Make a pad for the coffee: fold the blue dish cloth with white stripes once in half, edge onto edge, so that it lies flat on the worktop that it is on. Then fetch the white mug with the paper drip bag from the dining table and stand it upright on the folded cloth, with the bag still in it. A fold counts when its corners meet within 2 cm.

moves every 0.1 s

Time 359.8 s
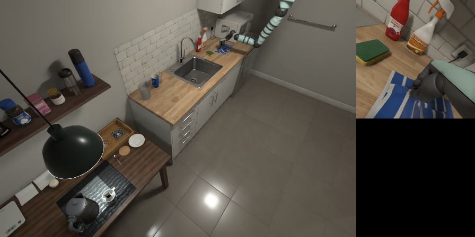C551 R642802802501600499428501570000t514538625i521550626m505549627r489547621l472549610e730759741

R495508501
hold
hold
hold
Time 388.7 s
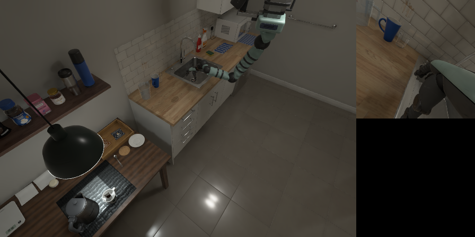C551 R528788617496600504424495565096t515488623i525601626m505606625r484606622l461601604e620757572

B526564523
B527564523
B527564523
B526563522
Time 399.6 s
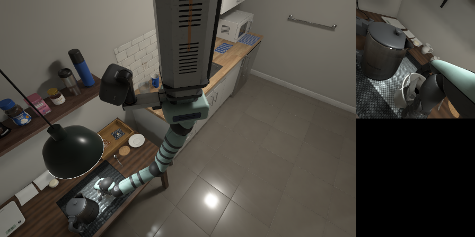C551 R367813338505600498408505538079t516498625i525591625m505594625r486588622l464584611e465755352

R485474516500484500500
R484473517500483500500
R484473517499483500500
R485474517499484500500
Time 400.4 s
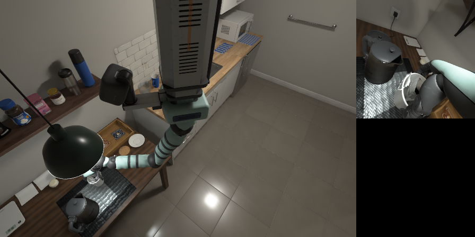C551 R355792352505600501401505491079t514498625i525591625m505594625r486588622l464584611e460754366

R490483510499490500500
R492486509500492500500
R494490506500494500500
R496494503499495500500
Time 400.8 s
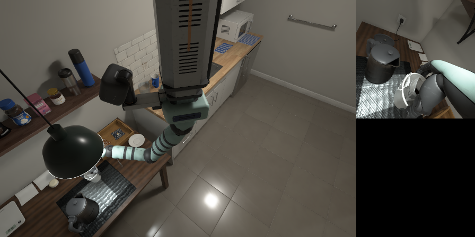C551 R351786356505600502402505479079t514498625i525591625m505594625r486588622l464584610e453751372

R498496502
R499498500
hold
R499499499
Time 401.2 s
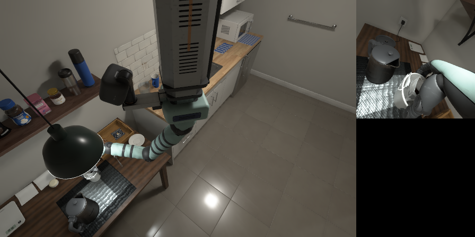C551 R351786357505600501403505476079t514498625i525591625m505594625r486588622l464585610e451750374

hold
Rt503529501m500488500
B498498499
B493493496
B488488492
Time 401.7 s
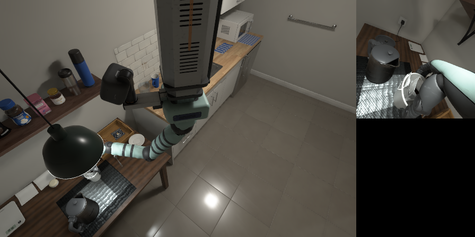C551 R351786358505600501403505477079t515498625i525591625m505594626r486588622l464585610e452750375

B483483488
B478478485
B473473482
B469469479
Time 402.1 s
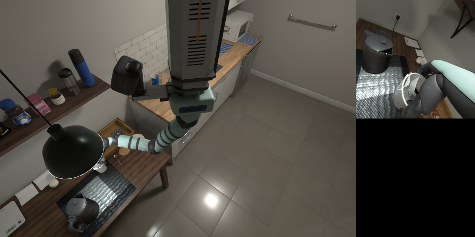C551 R359786377505600501402505481079t516498625i525591625m505594626r486588622l464585610e460750388

B465465477
Rt500529501i499480500 B461461475
B458459472
B455457470
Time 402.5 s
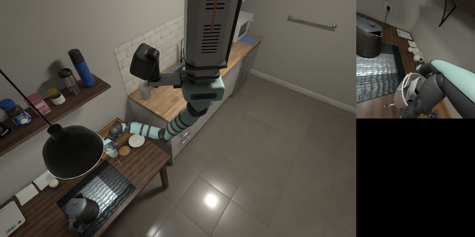C551 R374786408505600500401505489079t515498625i524591625m505594626r486588622l464585610e476750411

B453455469
B452453468
B451452468
B450451467
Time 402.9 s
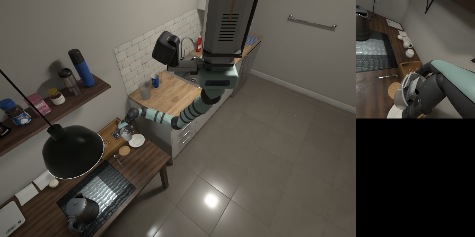C551 R396786444505600500400505499079t514498625i524591625m505594626r486588622l464585610e497750438

B450452467
B451453468
B453454469
B455456470
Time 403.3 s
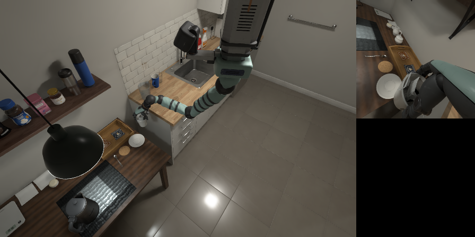C551 R422786479505600499401505509079t514498625i524591625m505594626r486588622l464585610e522750463

B457458471
B460461473
B464464476
Rt502528501 B468468479
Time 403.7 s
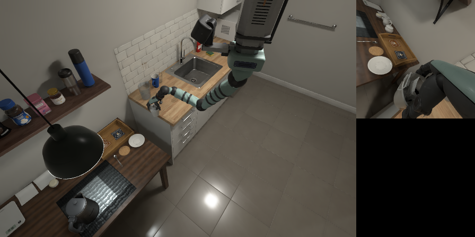C551 R446786506505600499402505518079t514498625i524591625m505594626r486588622l464585610e545750481

B472472482
B476477484
B481482487
B487486491
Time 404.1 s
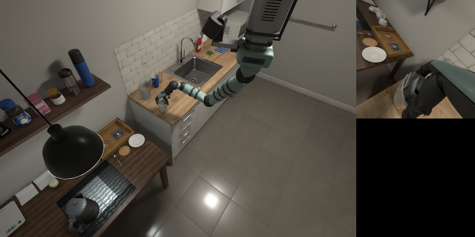C551 R462786522505600499403505522079t515498625i524591625m505594626r486588622l464585610e559750491

B492491495
hold
B499496498
B499490495
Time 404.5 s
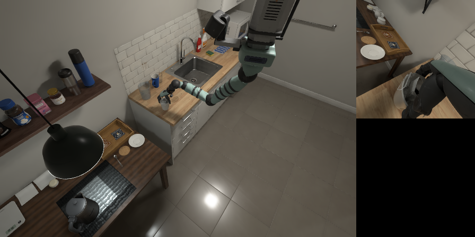C551 R465786525505600499403505523079t515498625i524591625m505594626r486588622l464585610e562750494

B498482490
B496475486
B495468483
B494461480
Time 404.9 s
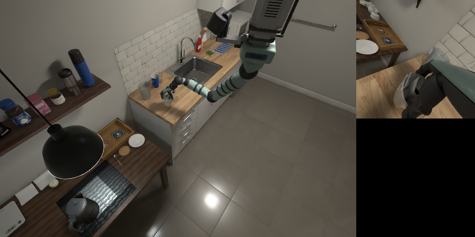C551 R472786540505600499404505527079t515498625i524591625m505594626r486588622l464585610e568750505

B493456477
B492451474
B492446471
B491441469
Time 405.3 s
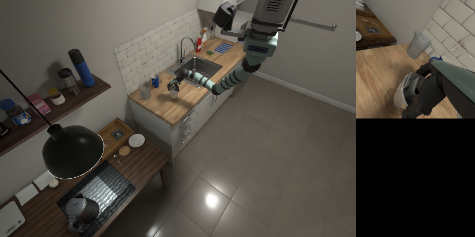C551 R488786570504600498406505535079t515498625i524591625m505594626r486588622l464585610e581750528

B490438467
B489435465
B489433464
B489432464
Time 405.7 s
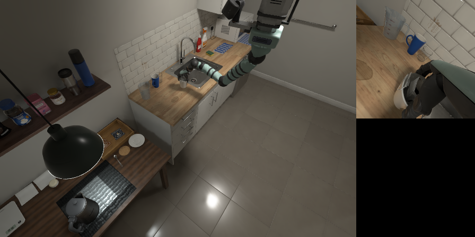C551 R509786604504600498410505544079t515498625i524591625m505594626r486588622l464585610e600750556

B489432464
B489432463
B489433464
B489434465
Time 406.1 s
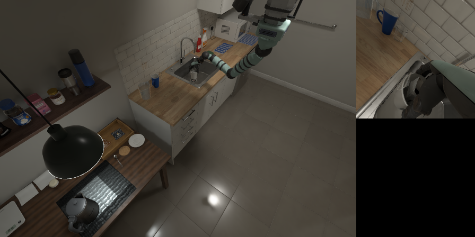C551 R539786642504600497416505554079t515498625i524591625m505594626r486588622l464585610e624750584

B490437467
B491440468
B491444470
B492449473
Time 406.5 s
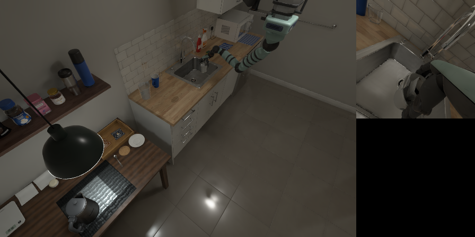C551 R570786673504600497422505562079t515498625i524591625m505594626r486588622l464585610e648750606

B493454476
B494460479
R500499500500500499500 B495466482
B496473485
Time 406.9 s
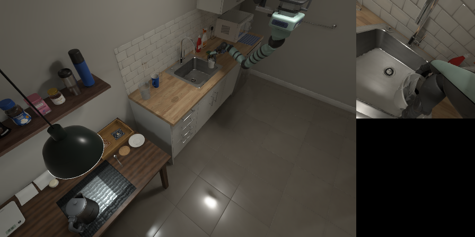C551 R596786694504600496427505568079t515498625i524591625m505594626r486588622l464585610e666750620

B497479489
B498486493
B499494496
B502497498
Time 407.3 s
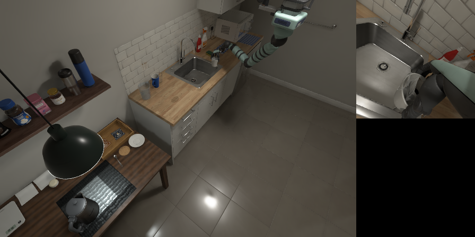C551 R605786700504600496429506570079t515498625i524591625m505594626r486588622l464585610e672750624

B507492496
B513484492
B519477488
B525471485
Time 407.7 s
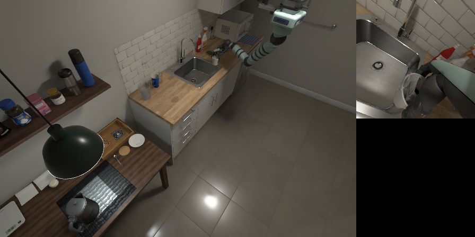C551 R608786710504600496430505571079t515498625i524591625m505594626r486588622l464585610e674750633

B529465481
Rt503527501i499479499r500495500 B533459478
B537455477
B539452475
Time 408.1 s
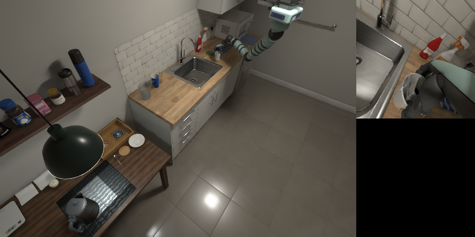C551 R620786738504600496435505576079t516498625i524590625m505593626r486588622l464585610e680750657

B541450474
B542448473
B542448473
Rt500527501i499480500r500495500 B541450474
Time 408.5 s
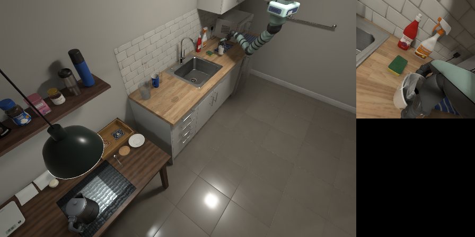C551 R638786774503600496442505581079t516497625i524590625m505593626r486587622l464585610e692750687

B539452475
B537454476
B534458478
B530464481
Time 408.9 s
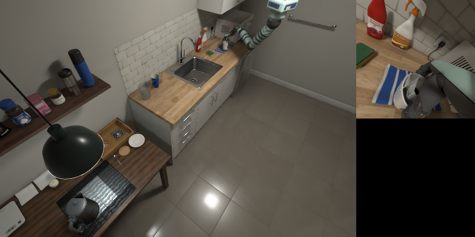C551 R657786804503600495448505585079t515497625i524590626m505593626r486587622l464585610e704750713

B526470484
R499499499 B520476487
B515482490
B509489494
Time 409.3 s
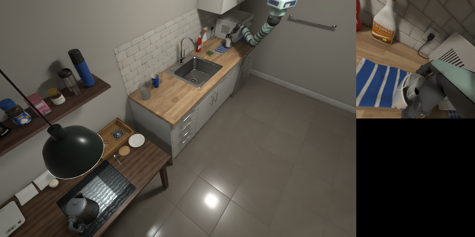C551 R668786820503600495451506587079t515497625i524590626m505593626r486587622l464585610e711750728

hold
Rt500527501i499480499
hold
hold
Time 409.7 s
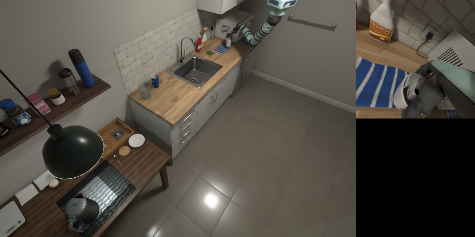C551 R669786821503600495452506587079t515497625i524590626m505593626r486587622l464585610e712750729

hold
R494500501
R487501502
R480501502
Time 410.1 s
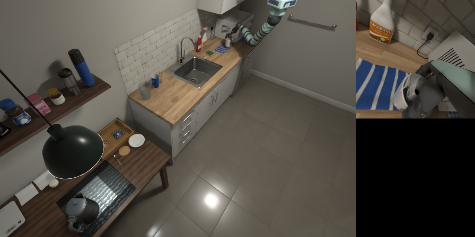C551 R666786821503600495452506587079t514497625i524590626m505593626r486587622l464585610e710750728

R477501503
R476502503
R479503502
R486505501
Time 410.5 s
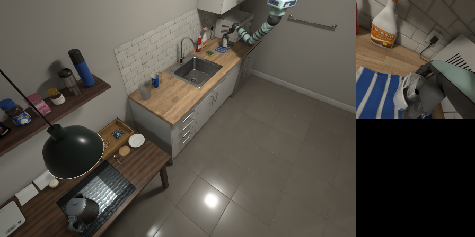C551 R656788822503600495452506587079t514497625i524590626m505593626r486587622l464585610e704748729

R492507501
R496508501
R498508500
R500509500
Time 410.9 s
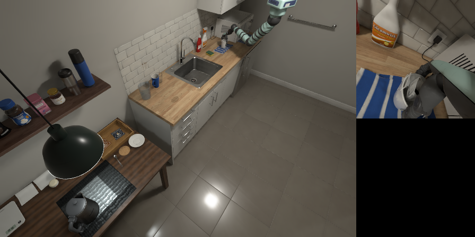C551 R654792822503600495452506587079t514497625i524590626m505593626r486587622l464585610e703748728

R500508500
R500504501
hold
hold
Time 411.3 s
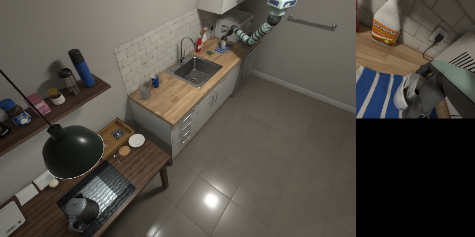C551 R654794822503600495452505587079t514497625i524590626m505593626r486587622l464585610e703749728

R500499500
R500500500t501521502i499485500m500492500r500497500l499503499
Rt500507501i500495500m500497500r500499500l500501500
Rt500499500i500501500m500501500r500501500
hold
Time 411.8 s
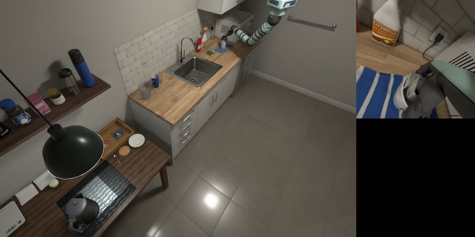C551 R654794822503600495452505587082t514495624i525591625m505594626r486588622l464586610e703749728

Rm500501500r500501500l500501500
Rt500500501i500500501r500501500
Rt500499500i500502500m500503500r500503500l499503499
Rt500495499i501509500m500508500r499509500l498508497
